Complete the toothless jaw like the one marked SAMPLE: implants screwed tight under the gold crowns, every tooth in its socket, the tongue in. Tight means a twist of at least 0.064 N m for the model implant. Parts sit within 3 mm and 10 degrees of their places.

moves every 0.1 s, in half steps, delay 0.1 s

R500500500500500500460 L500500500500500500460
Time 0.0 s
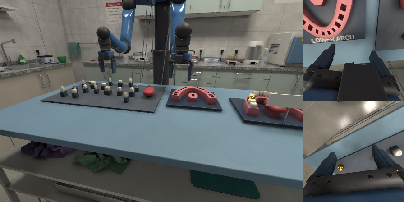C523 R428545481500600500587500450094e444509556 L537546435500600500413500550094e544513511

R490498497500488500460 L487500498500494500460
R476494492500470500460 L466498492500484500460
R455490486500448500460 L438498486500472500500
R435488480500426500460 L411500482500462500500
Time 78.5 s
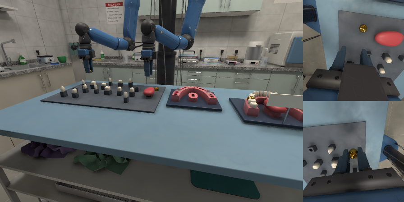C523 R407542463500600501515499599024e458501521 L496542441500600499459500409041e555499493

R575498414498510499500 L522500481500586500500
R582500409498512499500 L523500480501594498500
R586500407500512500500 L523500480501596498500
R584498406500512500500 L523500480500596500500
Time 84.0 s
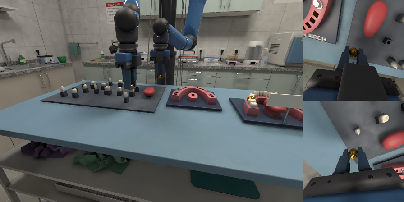C523 R478541382500600500547500588024e473465460 L511542429500600500401500513024e559500491

R520500510 L593500447500492500500
R539500517 L598500444498492499500
R564500528 L601500443500492497500
R585498537 L602500442500490497500
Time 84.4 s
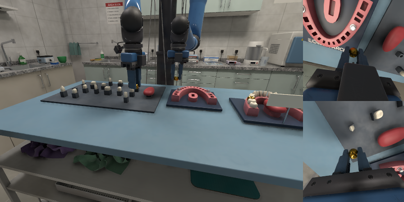C523 R484542385500600500547500588024e475468462 L532542417499600500400499507024e564500489

R599500545 L600498441498490499500
R605500547 L599498442498492499500
R608500547 L591500446498492499500
R606500545 L581500453498492499500
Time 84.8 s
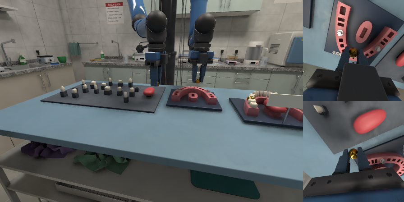C523 R507541394500600500547500588024e484475470 L554542404499600500400499500024e568498482

R597500544 L561498463
R585500540 L538498476498498499500
R563500530 L518500489
R540500520
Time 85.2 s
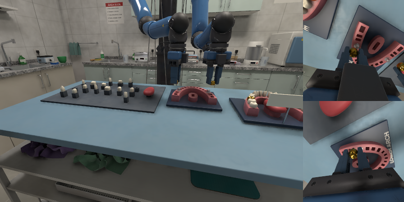C523 R527542403500600500547500588024e493477476 L566542397500600500400500497024e571496476

R518498509
hold
R500500500
hold
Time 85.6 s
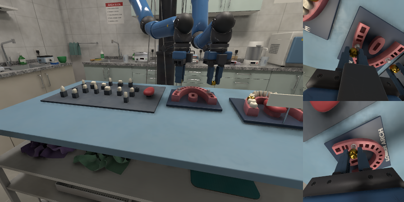C523 R531542405500600500547500588024e496477477 L566542397500600499400500497024e571496476

hold
R502508501500502500500
R502518501
R502526501
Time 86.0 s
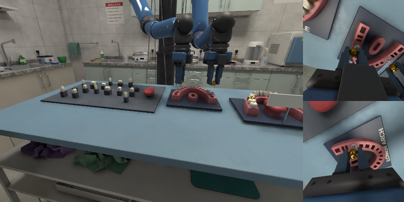C523 R531543405500600500548500588024e496477476 L566542397500600499400500497024e571496476

R500530500
R500524500
R500512500
hold
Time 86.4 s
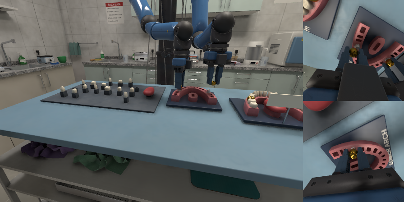C523 R531548405500600500548500588024e496476476 L566542397500600499400500497024e571496476

hold
R502506501500502500500
hold
R502502501500500500500
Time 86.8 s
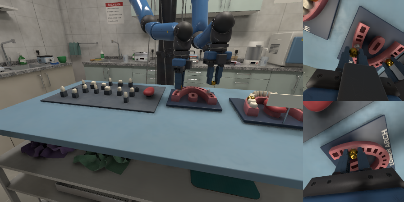C523 R531549405500600500548500587024e497476476 L566542397500600499400500497024e571496476

hold
R503502500
R503506500498498499515
R503508500498498499508
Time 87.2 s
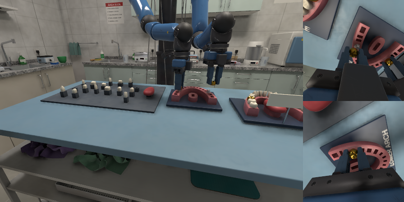C523 R531550405500600500548500588024e497476476 L566542397500600499400500497024e571496476

hold
R501502498
hold
hold
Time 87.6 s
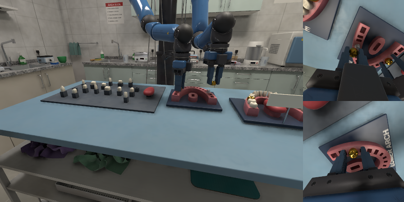C523 R532551405500600500547500588039e497476475 L566542397500600499400500497024e571496476

L499498502
hold
hold
hold
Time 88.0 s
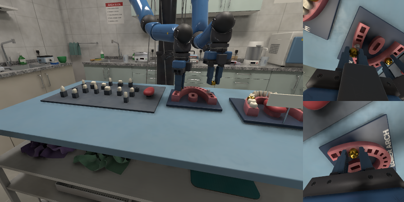C523 R531551405500600499547500588032e497476476 L566542397500600499400500497024e571496476

hold
R500492500 L489500502503498500500
R499482502502500501500 L478498503
R499472502 L482498501
